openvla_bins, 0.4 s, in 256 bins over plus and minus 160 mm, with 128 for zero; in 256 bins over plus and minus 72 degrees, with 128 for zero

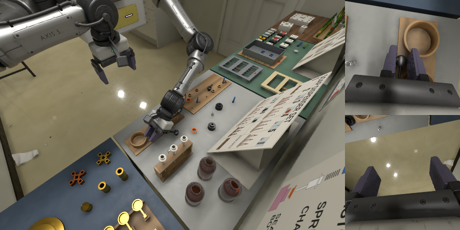R -178 -143 512, 0 59 80, -73 55 -41, 94. L -90 89 658, -52 81 27, -65 -58 50, 23. Base. Camera 608, -3 -63 -78

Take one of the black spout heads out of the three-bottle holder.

128 128 128 128 128 128 255 128 125 125 128 128 128 45 128 128 128
